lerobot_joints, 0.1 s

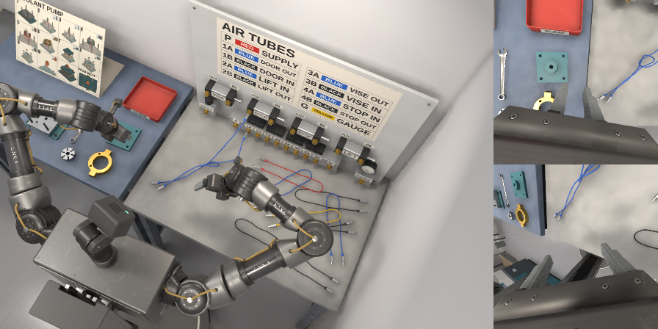R joints 116 46 -93 127 -58 28 -13, 413 -144 227, -5 51 -86, 31 -81 -50, 92. L joints 128 40 -110 127 -71 6 -15, 495 239 201, 34 -7 -94, -20 -98 0, 28. Torso joints 656. Base. Camera -132 -440 1692, 42 14 -90, 40 -92 5
{"right_j1.pos": 116.4, "right_j2.pos": 46.2, "right_j3.pos": -93.3, "right_j4.pos": 127.3, "right_j5.pos": -57.7, "right_j6.pos": 28.3, "right_j7.pos": -13.3, "right_grip.pos": 83, "left_j1.pos": 127.5, "left_j2.pos": 39.6, "left_j3.pos": -110.0, "left_j4.pos": 127.2, "left_j5.pos": -71.2, "left_j6.pos": 5.9, "left_j7.pos": -14.6, "left_grip.pos": 25, "t1.pos": 655.6, "forward.pos": 0.0, "left.pos": 0.0, "turn_left.pos": 0.0}

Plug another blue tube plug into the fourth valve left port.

{"right_j1.pos": 115.6, "right_j2.pos": 46.1, "right_j3.pos": -95.5, "right_j4.pos": 124.0, "right_j5.pos": -59.7, "right_j6.pos": 28.7, "right_j7.pos": -25.6, "right_grip.pos": 47, "left_j1.pos": 127.5, "left_j2.pos": 39.5, "left_j3.pos": -110.0, "left_j4.pos": 127.1, "left_j5.pos": -71.2, "left_j6.pos": 5.9, "left_j7.pos": -14.6, "left_grip.pos": 25, "t1.pos": 655.6, "forward.pos": 0.0, "left.pos": 0.0, "turn_left.pos": 0.0}
